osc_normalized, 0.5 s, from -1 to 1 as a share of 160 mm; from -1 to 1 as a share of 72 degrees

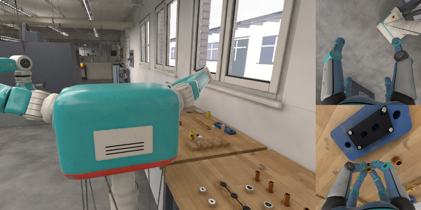R 508 -413 98, -1 0 -100, -3 -100 0, 12, tips 0 -13 122, 14 0 123, 0 13 122, -12 0 123. L 290 401 278, 0 0 -100, 0 -100 0, 126, tips 0 73 123, 73 0 123, 0 -73 123, -73 0 123. Base. Camera -683 59 529, 92 -28 -26, -29 -96 1

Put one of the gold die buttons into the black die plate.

[0.426, 0.254, -0.088, -0.005, 0.002, -0.175, 1.00, 0.000, 0.000, 0.000, 0.000, 0.000, 0.000, 0.000, 0.000, 0.000, 0.000, 0.000, 0.000, 0.000, 0.000, 0.000, 0.000, 0.000, 0.000, -1.00, 0.000, 0.000, 0.000, 0.000, 0.000, 0.000, 0.000, 0.000, 0.000, 0.000, 0.000, 0.000, 0.000, 0.000, 0.000]
